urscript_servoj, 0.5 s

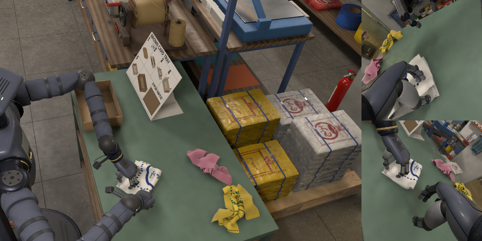R joints 84 78 -89 112 95 -50 -7, 486 -298 940, -5 4 -100, 77 63 -1, 45, tips 15 17 124, 24 77 125, 6 77 125, -10 40 66, -21 39 60. L joints 92 9 -113 97 55 -42 60, 486 -115 857, 0 0 -100, -66 75 0, 40, tips 15 -19 124, 24 -72 125, 6 -75 125, -10 -41 65, -21 -40 59. Torso joints 668. Base. Camera 226 -1037 2270, 33 62 -72, 93 -36 11
servoj([1.4611, 1.3540, -1.5532, 1.9536, 1.6522, -0.8734, -0.1171]) # right
rq_move(134) # right
set_thumb([0.015, 0.017, 0.124]) # right
set_index([0.024, 0.077, 0.125]) # right
set_middle([0.006, 0.077, 0.125]) # right
set_ring([-0.010, 0.040, 0.066]) # right
set_little([-0.021, 0.039, 0.060]) # right
servoj([1.6114, 0.1510, -1.9756, 1.6924, 0.9657, -0.7410, 1.0461]) # left
rq_move(149) # left
set_thumb([0.015, -0.019, 0.124]) # left
set_index([0.024, -0.072, 0.125]) # left
set_middle([0.006, -0.075, 0.125]) # left
set_ring([-0.010, -0.041, 0.065]) # left
set_little([-0.021, -0.040, 0.059]) # left
set_torso([0.668])
set_base([0.000, 0.000, 0.0000])

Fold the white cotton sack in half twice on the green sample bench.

servoj([1.4607, 1.3522, -1.5533, 1.9496, 1.6547, -0.8737, -0.1201]) # right
rq_move(135) # right
servoj([1.6059, 0.1375, -1.9787, 1.6679, 0.9804, -0.7374, 1.0302]) # left
rq_move(146) # left
set_thumb([0.015, -0.023, 0.123]) # left
set_index([0.023, -0.076, 0.125]) # left
set_middle([0.006, -0.076, 0.124]) # left
set_ring([-0.010, -0.041, 0.066]) # left
set_little([-0.021, -0.039, 0.059]) # left
